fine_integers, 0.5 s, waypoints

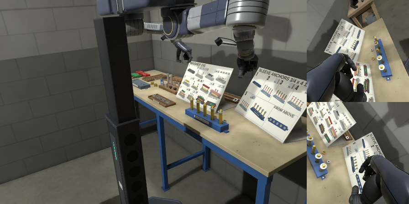R 383 -250 316, 0 0 -100, 87 50 0, 22, tips 17 21 107, 17 73 108, 6 44 74, -10 40 66, -22 40 60. L 409 221 313, 0 0 -100, -35 94 0, 23, tips 17 -21 106, 16 -73 108, 6 -44 74, -10 -40 66, -21 -39 59. Base. Camera -409 -906 595, 43 83 -35, 87 -48 -8
38318,-24957,31554,-15698,-27209,50,2234,1702,2070,10654,1660,7258,10791,611,4350,7416,-974,4023,6569,-2166,3953,5955,40862,22059,31343,-5505,30922,45,2262,1690,-2071,10626,1647,-7297,10779,600,-4368,7382,-976,-3983,6622,-2147,-3896,5923,0,0,0

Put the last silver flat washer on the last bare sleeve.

38292,-24905,31534,-15701,-27214,22,2208,1696,2065,10652,1650,7177,10791,613,4351,7426,-974,4027,6573,-2079,3913,5992,40814,22055,31361,-5502,30902,56,2255,1684,-2066,10625,1613,-7308,10779,601,-4369,7393,-978,-3990,6630,-2130,-3888,5921,6647,2530,-672
